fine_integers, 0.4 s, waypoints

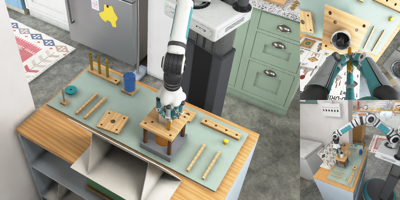R 604 366 249, 1 1 -100, 38 93 1, 8, tips 0 -11 146, 10 -3 146, 7 9 146, -8 11 147, -12 -4 146. Base. Camera 1360 1018 1333, -50 -50 -71, -72 69 2
60387,36601,24890,5994,30773,130,796,0,-1095,14635,1004,-300,14566,668,949,14619,-774,1092,14670,-1241,-398,14603,0,0,0

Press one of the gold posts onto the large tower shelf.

60377,36548,24417,5996,30771,133,0,-200,362,13678,-332,-18,13722,-714,-334,13440,322,-1111,13070,855,596,13112,8,-5,0
